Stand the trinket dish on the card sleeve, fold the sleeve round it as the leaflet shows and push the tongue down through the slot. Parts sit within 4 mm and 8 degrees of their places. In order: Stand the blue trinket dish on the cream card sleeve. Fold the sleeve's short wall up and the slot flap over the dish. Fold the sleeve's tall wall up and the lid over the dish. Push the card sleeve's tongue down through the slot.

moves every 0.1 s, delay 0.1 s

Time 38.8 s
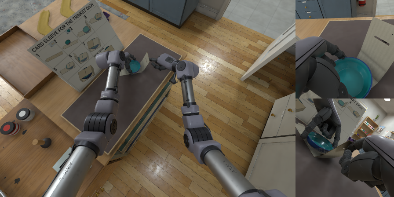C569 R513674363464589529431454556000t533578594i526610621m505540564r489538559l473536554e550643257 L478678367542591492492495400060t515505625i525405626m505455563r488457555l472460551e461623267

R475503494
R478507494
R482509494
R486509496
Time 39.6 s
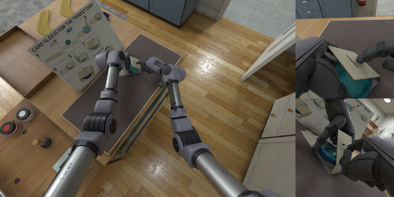C569 R498677360463588530432452555000t533578594i527611621m505540564r489538559l473536554e539643254 L477678367542590492492495400061t514506625i525406627m505455563r488457555l472460551e460623267

hold
Ri500498501
hold
Lt501490502i499508501
Ri500498501 L501502499t501497501i500503501
Ri500497501 Lt500501500i500499500
hold
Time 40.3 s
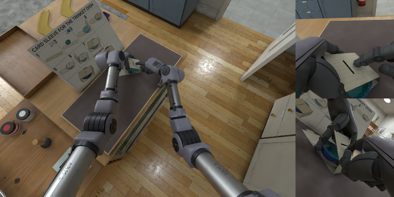C569 R497679360463588530432452555000t533578594i527611621m505540564r489538559l473536554e539643254 L477678367542590492492495400062t514507624i525405626m505455563r488457555l472460551e460623267

L501502499
Lt501500500i500500501
Lt501502499i500498500
Ri500497502 Lt501504499i500495499m500501503r500501503l500501502
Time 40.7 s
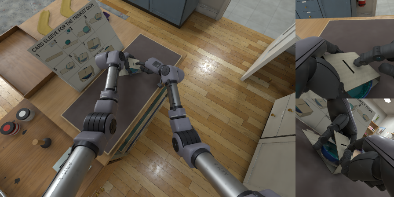C569 R497679360463588530432452555000t533578594i527611621m505540564r489538559l473536554e539643254 L477679367542590492492496400065t513509624i525402626m505455563r488457555l472460551e460623267

Lt502504499i501495498m500500505r500501505l501502505
Ri500496502 Lt502503499i501493497m500503508r500501505l501502506
R500502499 Li501494498m500500510r500501505l500501505
Ri500495501 Lt502501500i500494498m500500509r500501505l500500504
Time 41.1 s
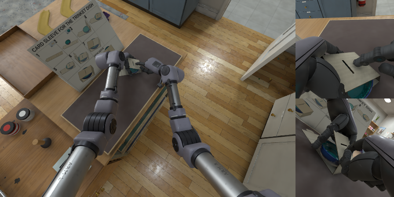C569 R497679360463588530432452555000t533578594i527611622m505540564r489538559l473536554e539643254 L477679367542590492492496400071t514513623i526398626m505456568r488458560l473462555e460623267

Lt502500500i500496499m500499504r500501505
Ri500497500 Li500501500m500499500r500501503
Ri500497501 Lm500500498
Lt501499500
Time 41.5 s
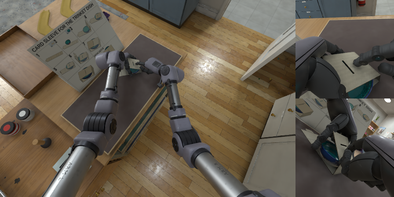C569 R497679360463588530432453556000t533578594i526610621m505540564r489538559l473536554e539643254 L477679367542590492492495400073t516513622i526395624m505456575r489460566l473462559e460623267

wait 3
Lt501499500
Ri500496501 Lt501498500
Lt500498500
Lt500497501
hold
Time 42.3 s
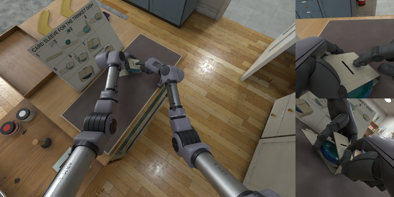C569 R497679360463588530432453556000t533578594i526610621m505540564r489538559l473536554e539643254 L477679367542590492492495400070t516511622i526395624m505457574r489460566l473462559e460623267

hold
Ri500496502
Lt501498500
Lt501499500
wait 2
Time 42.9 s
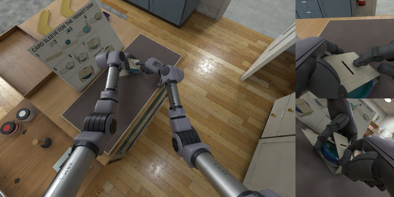C569 R497679360463588530432453556000t533578594i526610622m505540564r489538559l473536554e539643254 L477679367542590492492496400068t515508623i526395624m505457574r489460566l473462559e460623267

hold
hold
hold
hold
hold
Ri500497501
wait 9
Ri500497500
hold
hold
Ri500495501
hold
L500500500
Ri500496502 L497498501
L493496501
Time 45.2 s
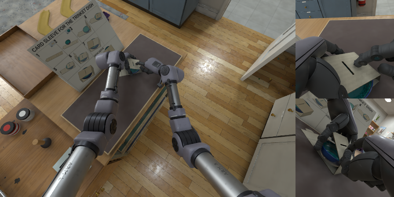C569 R497679360463588530432453556000t533578594i526609620m505540564r489538559l473536554e539643254 L478679367542590492492496400067t516508623i526395624m505457574r489460566l473462559e460623267

L487492501
Ri500496502 L482490500500499501500
Ri500498501 L476492496500495504500t499503500
Ri500499501 L473497492500490507500t499504500
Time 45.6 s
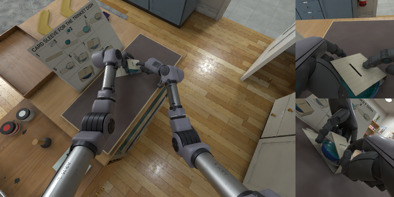C569 R497679360464588529431453556000t533578594i526607622m505540564r489538559l473536554e539643254 L473676367541591493492496400067t516508623i526395624m505457574r489460566l473462559e458624267

R499502499i500501500 L472501490500487508500
R497503499i500502500 L472501490500487509500
R495503500 L473500491500488510500
R496503500i500501500 L473500491499487510500
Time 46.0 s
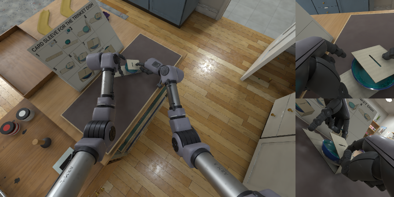C569 R496680360464588529431453556000t533578594i526608622m505540564r489538559l473536554e539642254 L461675364532595499509496400071t515512623i526395624m505457574r489460566l473462559e458631260

R498502500i500501499 L473500492499487509500
Ri500501499 L474499493500488509500
Ri500501499 L483499495500493506500
L493499498500497503500
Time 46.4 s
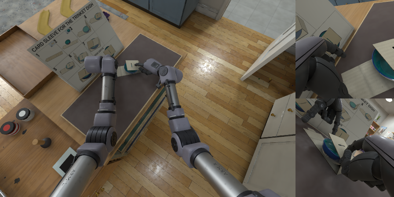C569 R495680360464588529431453556000t533578594i526610621m505540564r489538559l473536554e538642254 L448675361518598503528498404071t515512623i526395624m505457574r489460566l473462559e459636256

L499500500
hold
hold
hold
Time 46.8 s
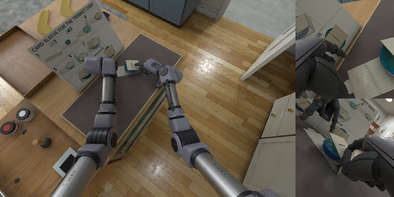C569 R495681360464588529431453556000t533578594i527611621m505540564r489538559l473536554e538642254 L448675360517598503529498404071t515512623i526395624m505457574r489460566l473462559e459636256

R501502501500498500500 L505502494500505496500
R502503502500497500500 L510504489500510492500
R504503502 L512505486500512491500
R503502501i500499501 L512503488500512491500
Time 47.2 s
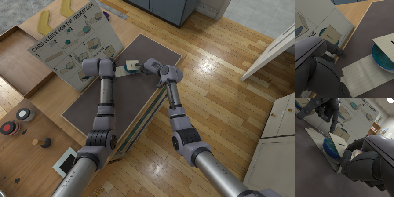C569 R496681360463588529430453554000t533578594i527612621m505540564r489538559l473536554e539642256 L451676357525597501519496402071t515512623i526395624m505457574r489460566l473462559e458638253

R504502501i500498501 L512504487500513490500
R504502502i500497501 L511504486500513490500
R504502502i500497501 L510504486500512490500
R503501501i500497501 L510504488500511491500
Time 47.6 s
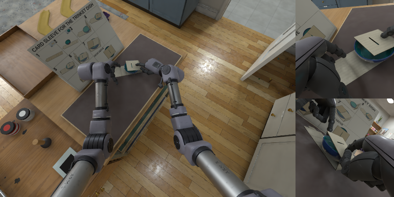C569 R497682361463588529430453554000t533578594i527612621m505540564r489538559l473536554e540642256 L456678352536593497502495400071t515512623i526395624m505457574r489460566l473462559e455640251

R502501500i500497501 L510503493500508494500
Ri500496502 L509501499
L508500502
L506500502
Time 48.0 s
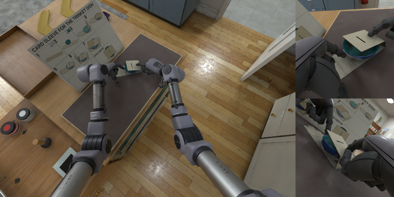C569 R498682361463588529430453554000t533578594i527611621m505540564r489538559l473536554e541642257 L460678350542591493493496400071t515512623i526395624m505457574r489460566l473462559e453641250

L504501501
L504501501
Ri500499500
Ri500499500 L501499500i500499500
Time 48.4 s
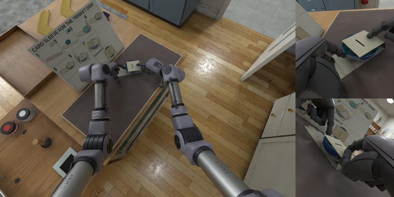C569 R498682361463588529430453554000t533578594i526609622m505540564r489538559l473536554e541642257 L461679350542591493493496400071t515512623i526396625m505457574r489460566l473462559e454641250

R500502499 L495498500500499500500
R501504499 L490496502500498501500
R501505500 L487496505500495504500
R500505500 L486496508500491507500
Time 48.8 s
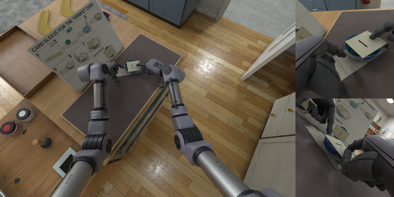C569 R498683361463588529430453554000t533578594i527611621m505540564r489538559l473536554e541642256 L459677351541591494496496400072t515512623i526395624m505457574r489460566l473462559e453641250

Ri500496501 L489497509500489508500
L489499510499487509500
Ri500495502 L489499511499487510500
L489499512500486510500
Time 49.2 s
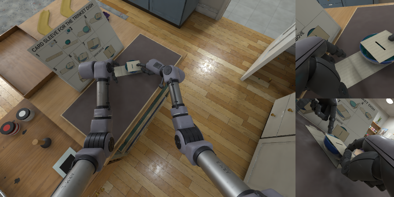C569 R498683361462588529430452554000t533578594i527612620m505540564r489538559l473536554e542642257 L454677355531595499513495401072t515512623i526395624m505457574r489460566l473462559e456639252

L490497512500486510500
Ri499494502 L491498510500487509500
L494498506500492506500
Ri499493502
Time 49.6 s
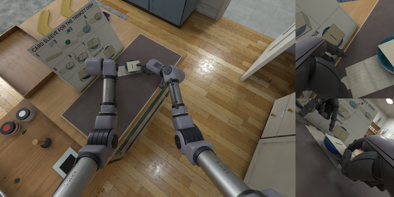C569 R498683361462588529430452553000t533578594i527612621m505540564r489538559l473536554e542642256 L449676360519598504531498405072t515512623i526395624m505457574r489460566l473462559e460636255

hold
Ri499493503
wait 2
R501503499i499493503 L504502498500505497500
R502502499 L509503497500511493500
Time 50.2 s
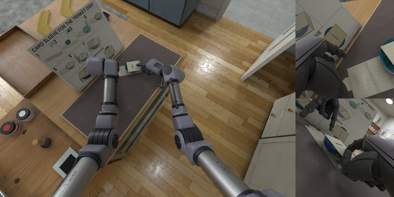C569 R498683361462588529430452553000t533578594i527611621m505540564r489538559l473536554e542642257 L449676360517598504532498405072t515512623i526395624m505457574r489460566l473462559e460636255

R502502499i499492502 L511503496500514491500
R503502500i499493502 L513503497501514490500
R504503501 L513503497501514490500
R505503501i499493502 L514504497500514490500
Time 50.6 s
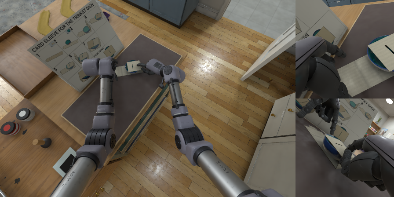C569 R499683361462588529430452553000t533578594i527611621m505540564r489538559l473536554e542642256 L454677359528596500515496401072t515512623i526395624m505457574r489460566l473462559e457637255

R505503501 L514504498500514490500
R505503501i499492503 L513503499500513491500
R504503500 L509502499500508494500
Ri499492503
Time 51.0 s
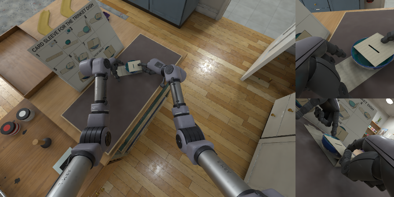C569 R500683362462588529430452553000t533578594i527611621m505540564r489538559l473536554e543642257 L460678358540591494495496400072t515512623i526395624m505457574r489460566l473462559e453635257

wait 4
L500501499
hold
L500501499
hold
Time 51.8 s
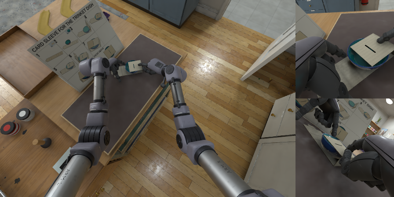C569 R500683362462588529430452553000t533578594i526610621m505540564r489538559l473536554e543642257 L460679357542591493493496400072t515512623i526395624m505457574r489460566l473462559e452635257

Ri499492503
hold
R501502499 L500500496
R501500499i499492502 L499500490
R501500499 L501501488
L504501493
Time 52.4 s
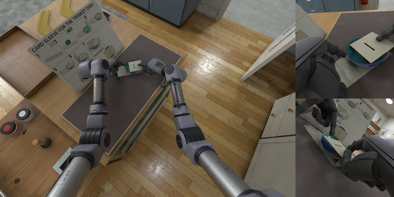C569 R501682362462588529430452553000t533578594i526608622m505540564r489538559l473536554e543642257 L460679355542591493493496400072t515512623i526395624m505457574r489460566l473462559e452637255

L506500498
L505499500
Ri500495501 L503500499
Ri500496501
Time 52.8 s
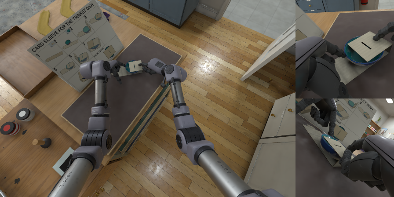C569 R501682362462588529430453554000t533578594i526607622m505540564r489538559l473536554e543642257 L462678354542591493493496400072t515512623i526395624m505457574r489460566l473462559e454638254

R501503499 L498499499
R501504498 L491496500500500501500
R500505498 L486494502500497503500
R500505499i500496502 L485495504500493505500
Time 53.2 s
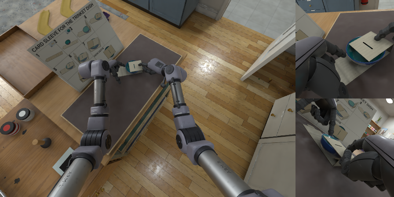C569 R501682362462588529430453554000t533578594i526609621m505540564r489538559l473536554e543642257 L460678354541591493493496400072t515512623i526395624m505457574r489460566l473462559e453638254

L488497505500489507500
R501504499i500496502 L489498506500487509500
L490499507500487509500
L490499508500487509500
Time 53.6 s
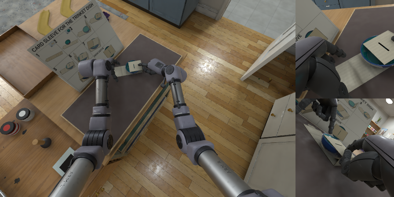C569 R501683361462588529430452553000t533578594i527611621m505540564r489538559l473536554e543642257 L454676357532595499509496401072t515512623i526395624m505457574r489460566l473462559e455638254

L490499508499486510500
L491499508499486510500
Ri500494502 L493499506500489508500
hold
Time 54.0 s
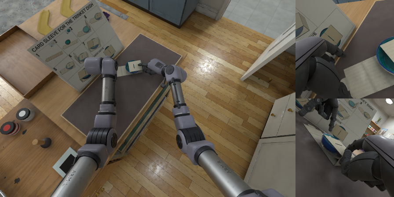C569 R501683361462588529430452553000t533578594i527611621m505540564r489538559l473536554e543642257 L450676360520598503528497404072t515512623i526395624m505457574r489460566l473462559e459636255

Ri500493502 L499500500
L500500500500500501500
L500500500
hold
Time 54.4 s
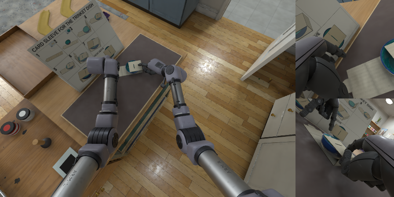C569 R501683362462588529430452553000t533578594i527611621m505540564r489538559l473536554e543642257 L449676361517598504531498405072t515512623i526395624m505457574r489460566l473462559e460635256

L500502499t500497501i500506501
L501505498t500494501i499510501
Ri499493503 L501508497t500491501i499512501
R501503499 L502510498t500489500i499510499
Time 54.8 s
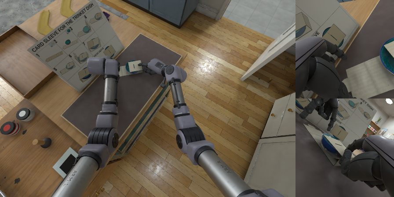C569 R501683362462588529430452553000t533578594i527611621m505540564r489538559l473536554e543642257 L449677360517598504531498405063t515508624i525403626m505457574r489460566l473462559e460636255

R502503500 L501510499t500492500i500505500
R502503500 L501509499i500503499
R502503500 L500507499t500497500i500503500
R502504500 L500506499i500501500
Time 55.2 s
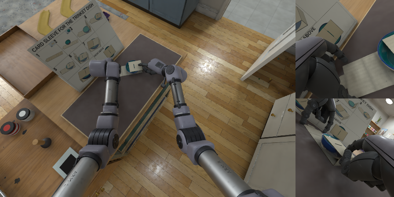C569 R501683362462588529430452553000t533578594i526611621m505540564r489538559l473536554e543642257 L450681360517598504531498405050t516498624i524411625m505457574r489460566l473462559e461636255

L499505499
L500505498t499497500
hold
Lt499496499
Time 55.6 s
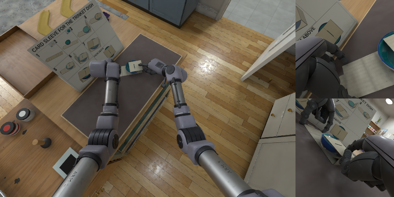C569 R501683362462588529430452553000t533578594i526611621m505540564r489538559l473536554e544642257 L450681360517598504531499405049t515498624i524412625m505457574r489460566l473462559e460636255

Lt499496499
Lt500495496i500502495
Ri499492502 Lt500494498i500503500
Lt500489500i499510499m500500498r500500498l500500499
Lt501484499i499515498m500500497r500500497l500500497
Lt501486499i499515497m500500497r500500497
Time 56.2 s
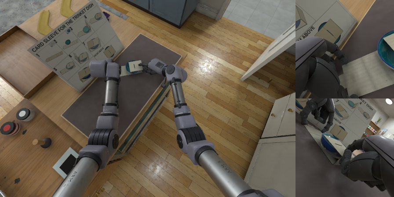C569 R501683362462588529430452553000t533578594i526610621m505540564r489538559l473536554e544642257 L450681360517598504531499405040t515491622i524416624m505457574r489460565l473462559e460636254

Lm500500497r500500497
L500504498m500500497r500500497l500500498
Lm500500497l500500498
Lm500500497r500500497l500500498
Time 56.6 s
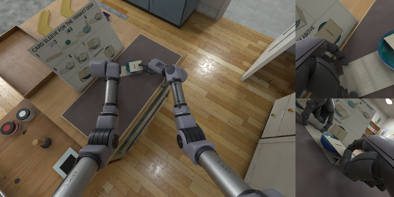C569 R501683362462588529430452553000t533578594i526610621m505540564r489538559l473536554e544642257 L450681360517598504531498405035t515488622i524420623m505456570r489460561l473462556e460636255

L500501498m500500497l500499498
L500497498500500501500
L501492499500500503500m500500497r500499498l500499498
L503487500500500504500
